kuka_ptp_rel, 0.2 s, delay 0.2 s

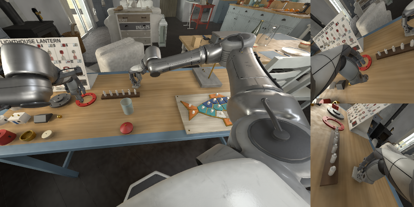R joints 79 65 -86 112 63 -38 41, 688 -166 12, 5 4 -100, 79 60 7, 0, tips 17 40 134, 26 61 136, 6 52 134, -11 45 63. L joints 95 63 -86 134 60 -78 98, 584 119 109, 0 0 -100, -100 0 0, 35, tips 14 -25 134, 25 -76 135, 7 -76 135, -11 -43 71. Torso joints 555. Base. Head -26 48. Camera 126 -35 438, 60 -29 -74, -44 -90 0

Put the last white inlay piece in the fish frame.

R: PTP_REL {A1 1.94, A2 3.41, A3 -0.04, A4 2.58, A5 5.95, A6 0.56, A7 -6.98}
R: GRIP(0.0)
R: SET_thumb({thumb_x -1.3, thumb_y 0.0, thumb_z -0.7})
R: SET_ring({ring_x 0.0, ring_y 0.8, ring_z -1.0})
L: GRIP(35.8)
